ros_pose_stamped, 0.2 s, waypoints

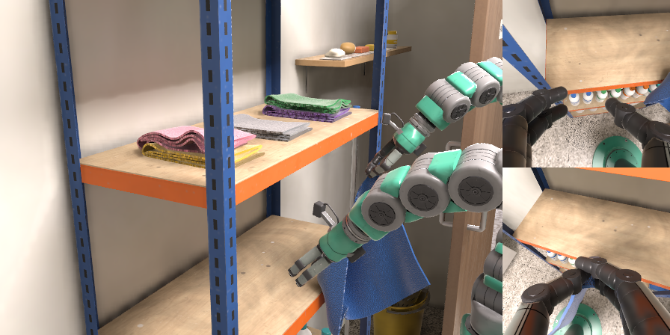R 395 -122 1289, 65 14 -75, 18 -98 -3, 0, tips 0 -2 143, 12 -5 144, -12 5 147. L 467 238 1189, 62 -24 -75, -36 -93 0, 44, tips 0 31 145, 12 -30 147, -12 -30 147. Camera 246 1157 1671, 33 -90 -28, -94 -34 -1
right_pose: {position: {x: 0.3953, y: -0.1223, z: 1.2894}, orientation: {x: -0.931, y: -0.082, z: -0.353, w: 0.045}}
right_gripper: {position: 0.0000}
right_thumb: {thumb_x: 0.0000, thumb_y: -0.0020, thumb_z: 0.1434}
right_index: {index_x: 0.0115, index_y: -0.0046, index_z: 0.1437}
right_middle: {middle_x: -0.0115, middle_y: 0.0053, middle_z: 0.1470}
left_pose: {position: {x: 0.4671, y: 0.2382, z: 1.1886}, orientation: {x: 0.919, y: -0.169, z: 0.351, w: 0.066}}
left_gripper: {position: 0.0440}
left_thumb: {thumb_x: 0.0000, thumb_y: 0.0312, thumb_z: 0.1455}
left_index: {index_x: 0.0115, index_y: -0.0300, index_z: 0.1465}
left_middle: {middle_x: -0.0115, middle_y: -0.0298, middle_z: 0.1467}

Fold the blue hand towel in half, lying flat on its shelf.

right_pose: {position: {x: 0.3799, y: -0.1404, z: 1.3325}, orientation: {x: -0.917, y: -0.107, z: -0.377, w: 0.069}}
right_thumb: {thumb_x: 0.0000, thumb_y: 0.0255, thumb_z: 0.1237}
right_index: {index_x: 0.0115, index_y: -0.0232, index_z: 0.1312}
right_middle: {middle_x: -0.0115, middle_y: -0.0210, middle_z: 0.1309}
left_pose: {position: {x: 0.4675, y: 0.2374, z: 1.1891}, orientation: {x: 0.918, y: -0.171, z: 0.351, w: 0.066}}
left_gripper: {position: 0.0444}
left_thumb: {thumb_x: 0.0000, thumb_y: 0.0315, thumb_z: 0.1455}
left_index: {index_x: 0.0115, index_y: -0.0304, index_z: 0.1465}
left_middle: {middle_x: -0.0115, middle_y: -0.0295, middle_z: 0.1469}
